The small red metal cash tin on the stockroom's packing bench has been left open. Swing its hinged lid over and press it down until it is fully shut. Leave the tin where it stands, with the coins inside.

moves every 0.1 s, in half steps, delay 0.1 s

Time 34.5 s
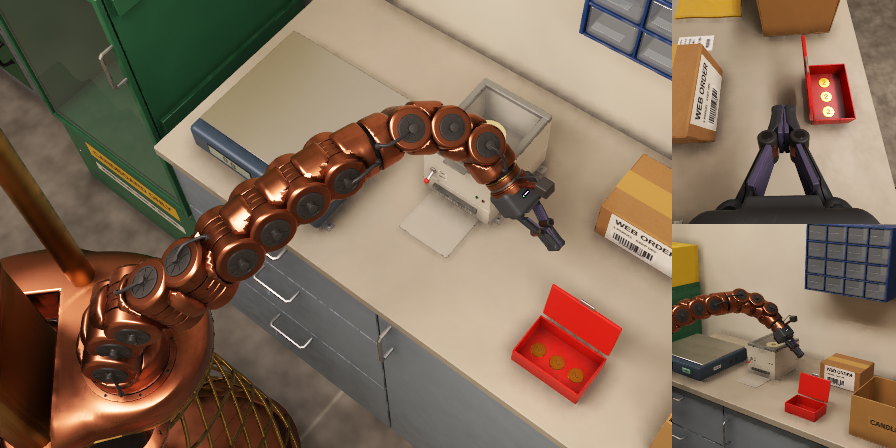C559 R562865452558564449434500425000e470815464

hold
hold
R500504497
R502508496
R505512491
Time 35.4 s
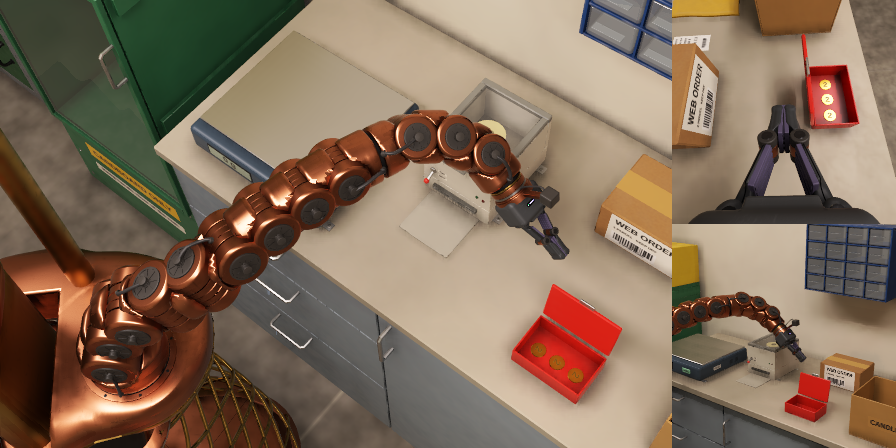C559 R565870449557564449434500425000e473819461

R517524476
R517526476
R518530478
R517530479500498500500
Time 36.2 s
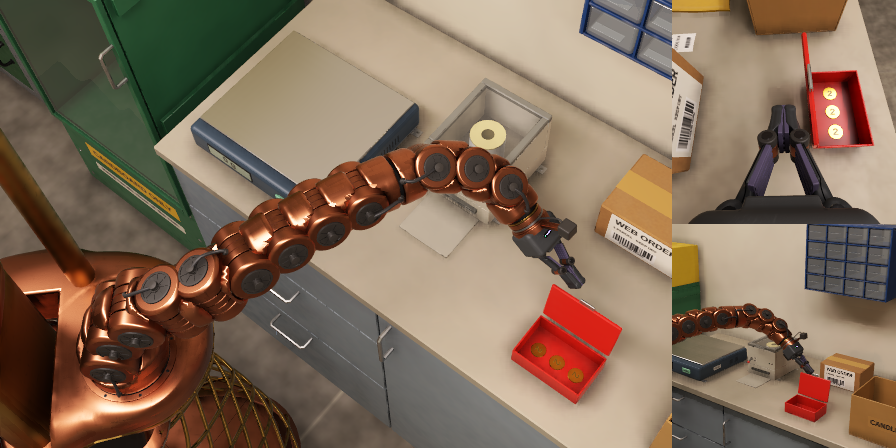C559 R571880440557564449434500425000e479827455

R505508493
hold
hold
hold
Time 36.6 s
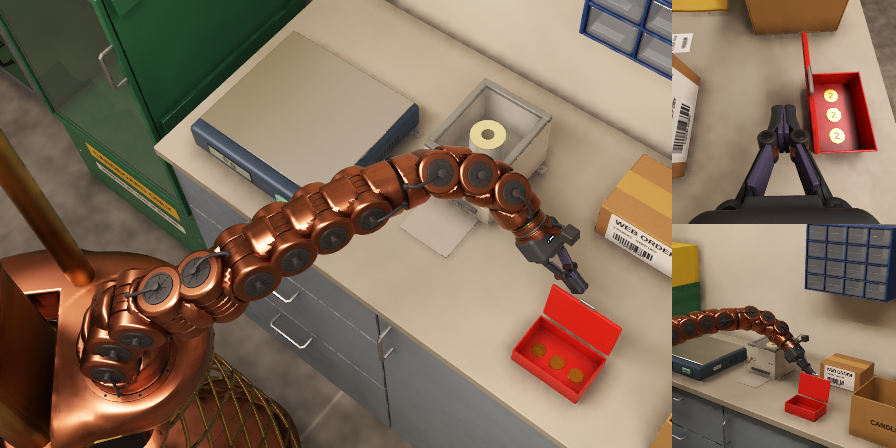C559 R572881439558564449434500425000e480828455

hold
R496502495
R491504489
R489504486
R489502486
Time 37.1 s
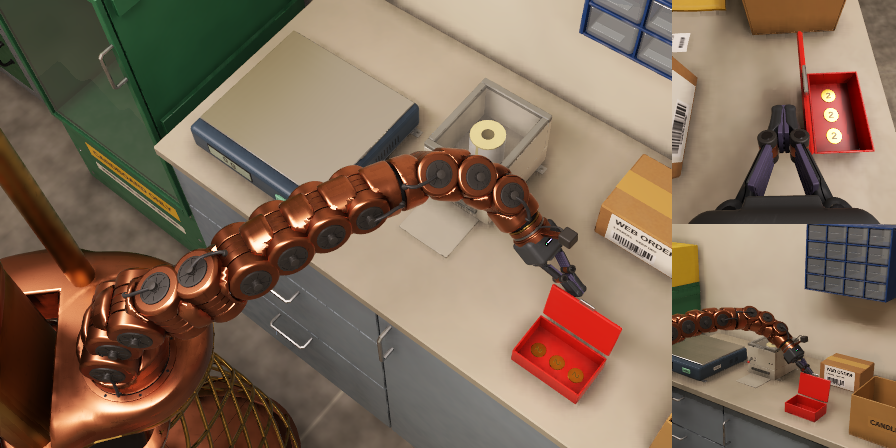C559 R571882437558564449434500425000e478826454

R490498487504498502500
R490496485505498503500
R491494482504498505500
R493492485504498505500
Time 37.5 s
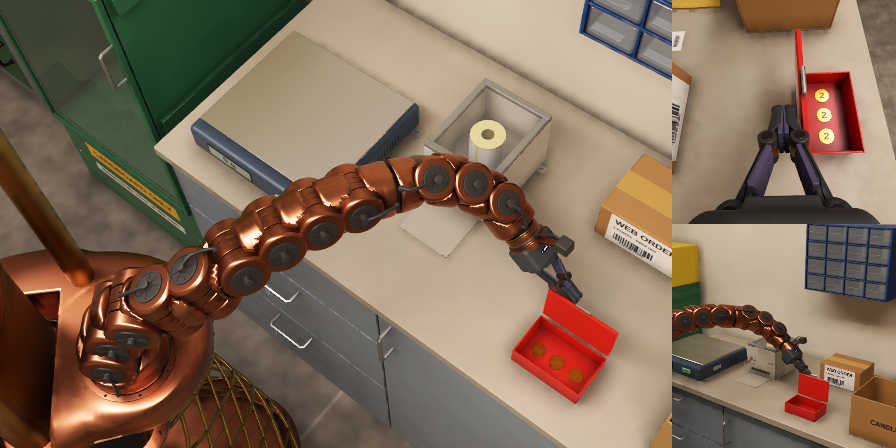C559 R569882434557566452435500424000e477822452

R495494484504496505500
R495498484504496505500
R494502482504498505500
R493502485504498505500
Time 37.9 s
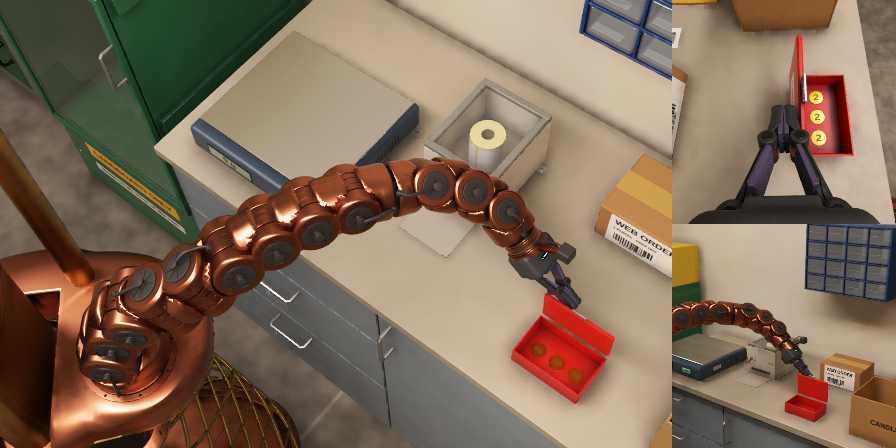C559 R568881431556569455437500422000e476818449

R494500489
hold
hold
hold
hold
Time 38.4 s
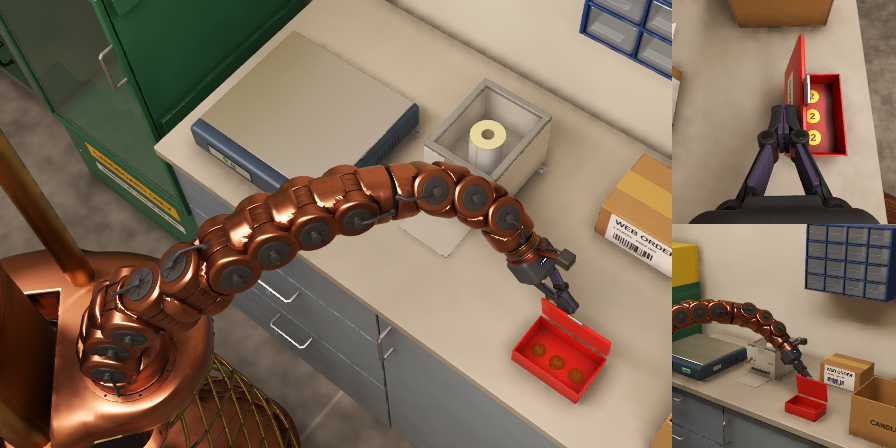C559 R567881430556570456437500422000e476817448

R498500494501498502500
R496500488
R494500482502498503500
R492500481504496505500
R490502477505496506500
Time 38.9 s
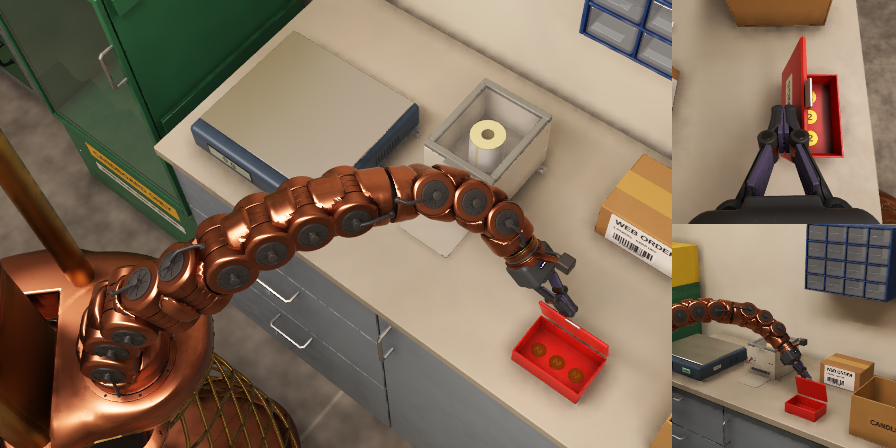C559 R566881427555572458439500421000e475814445

R489506476505496506500
R487510474503496508500
R489512476505496506500
R492512481505496506500
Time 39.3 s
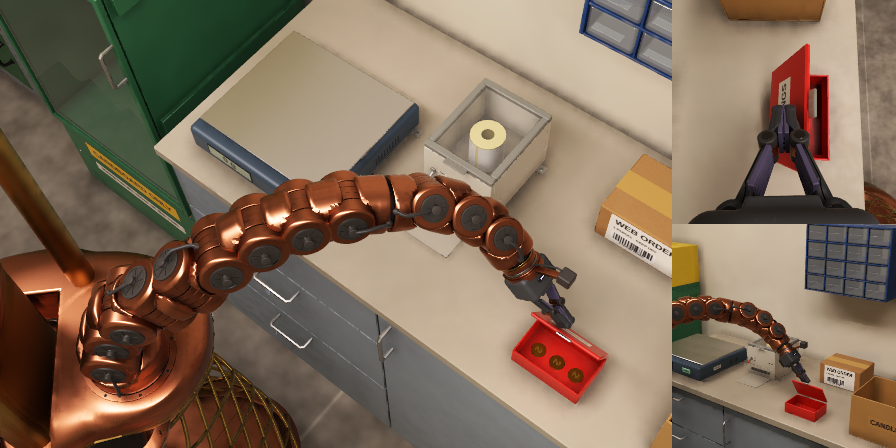C559 R564882422553576462441500419000e475812440

R492512481505496506500
R492514481505496506500
R494516479505496506500
R495520478503496508500
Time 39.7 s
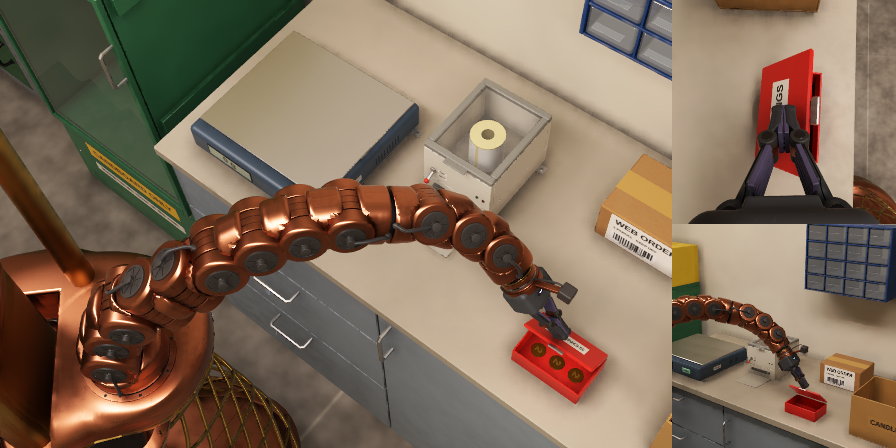C559 R562885418551579466444501417000e475811435

R495520481502496506500
R494518487504496505500
R494518489504496505500
R495516491504498505500
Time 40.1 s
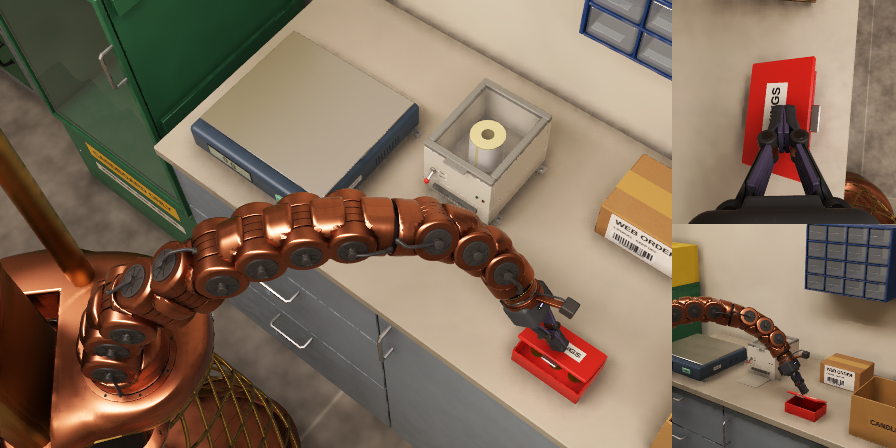C559 R561889414549582470446501416000e476812432

R497516492502498503500
R498514491502498503500
R498514494
R500508497501498502500
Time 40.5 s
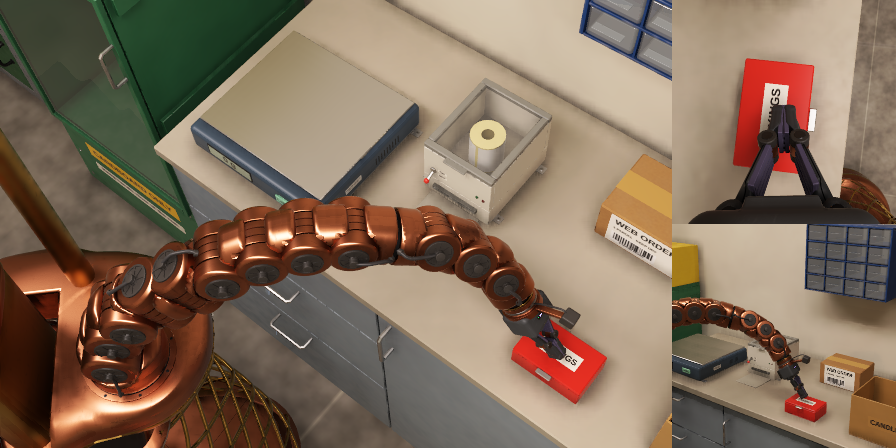C559 R561892412547584472447501415000e477813430

hold
hold
hold
hold
R499504498
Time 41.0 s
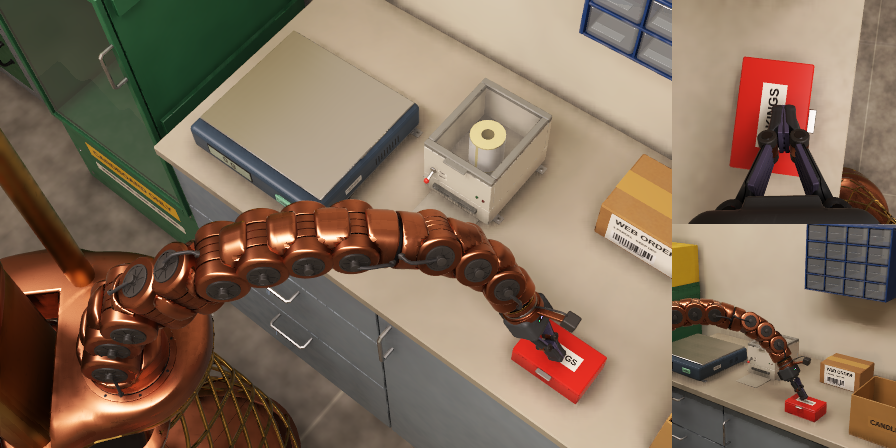C559 R561893412547584472448501415000e478813429

R498508497
R496510495
R496510495
R498510497
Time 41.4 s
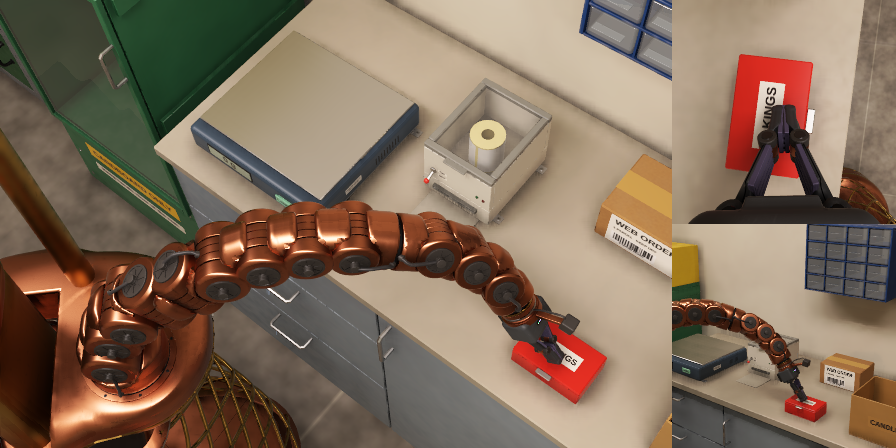C559 R560895412547584472448501415000e477814429

R500510497
R500508497
R500508497
R500510497
R500512497
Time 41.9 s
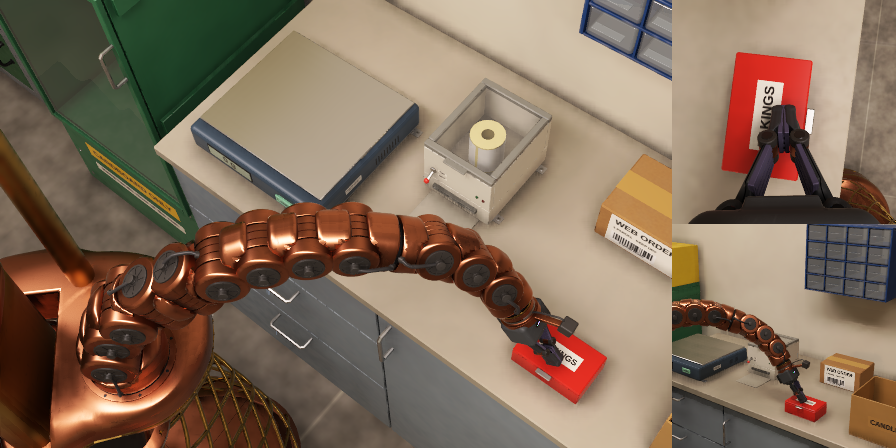C559 R560896411547584472448501414000e478814429

R502500499
hold
hold
hold
hold
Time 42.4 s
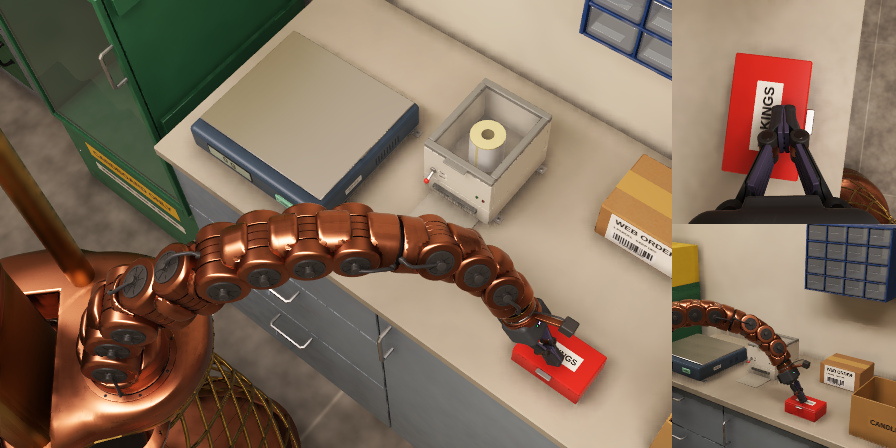C559 R560896411547584472448501415000e478815429

hold
R500490500500500500540
R500478500500500500540
R495464504500500500540
R489456506500500500540
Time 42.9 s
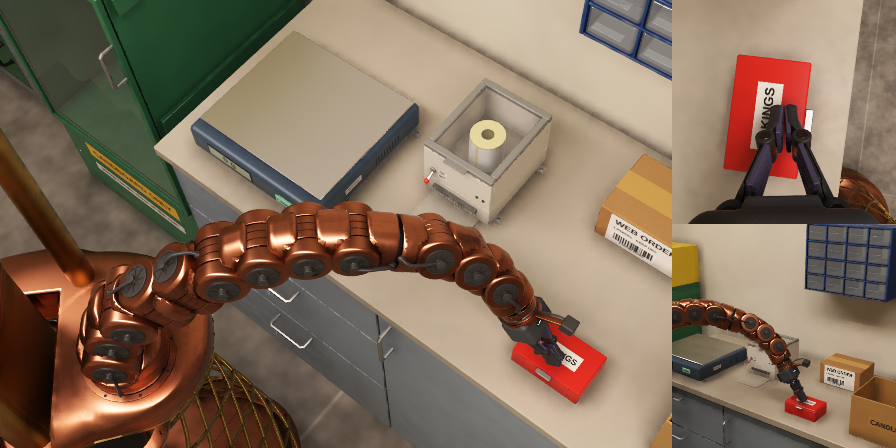C559 R560893411547584472448501415009e477812429

R479444512500500500540
R471436518500500500540
R461430525498500501540
R452434530498500501540
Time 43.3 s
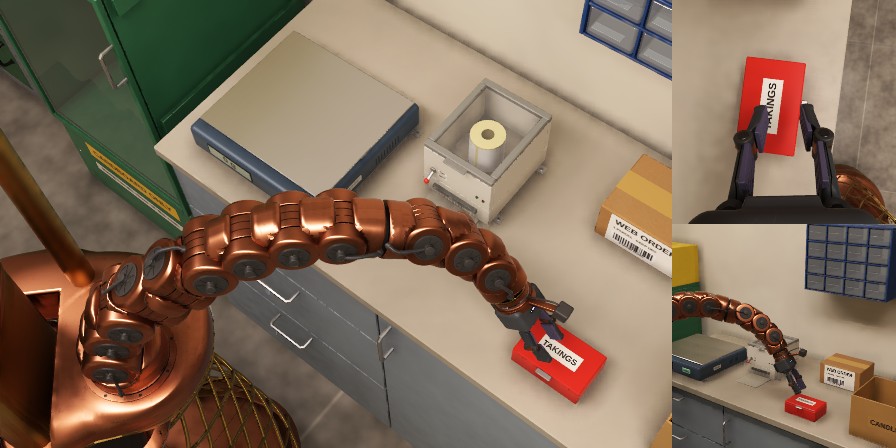C559 R555881414547584472448501414044e470801431

R444436529500502503540
R438440528500502503539
R442446530
R445452531
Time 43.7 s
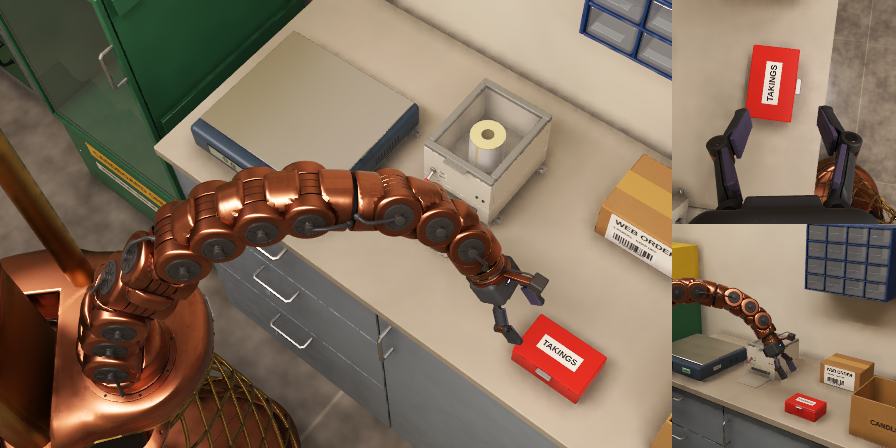C559 R544868420548583472448501414079e457789436

R458458528
R467464523
R478478517
R486486511
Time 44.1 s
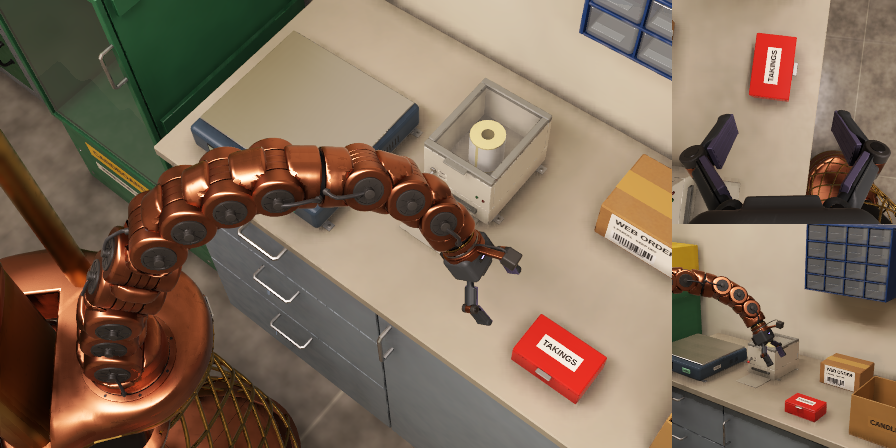C559 R535860426547584472448500415096e450783440

R492492506
hold
hold
hold
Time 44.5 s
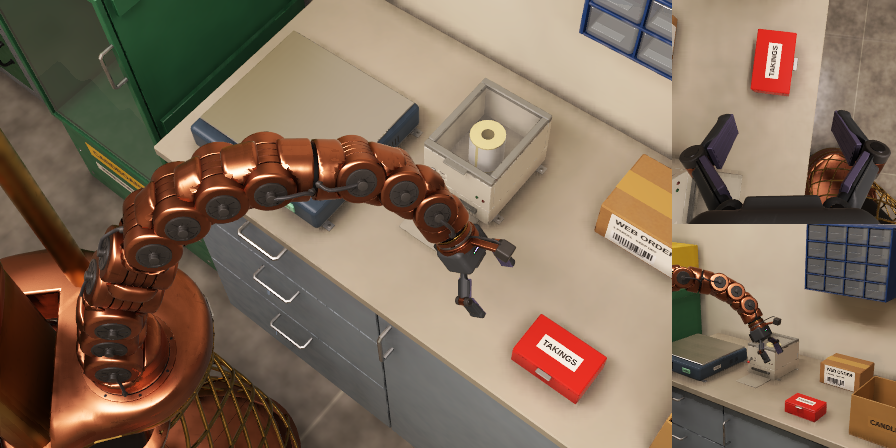C559 R534858427547584472448500415096e449782440

hold
hold
hold
hold
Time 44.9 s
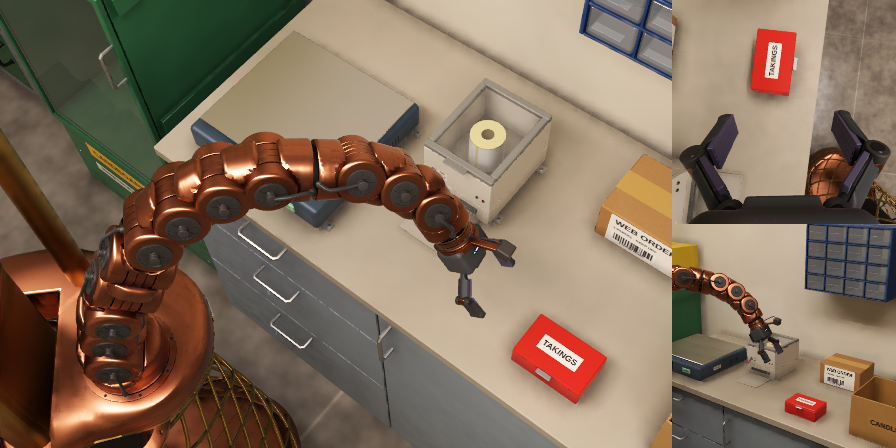C559 R534858427546584472448500415096e449782440

hold
hold
hold
hold
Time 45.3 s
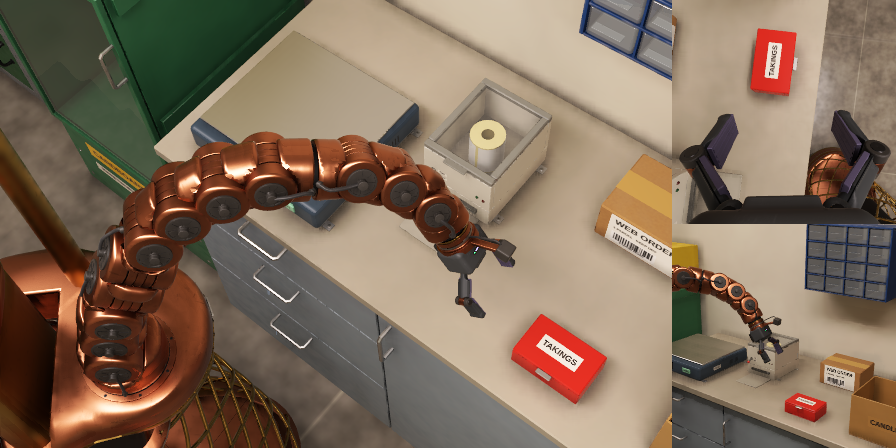C559 R534858427546584472448500415096e449782440

done
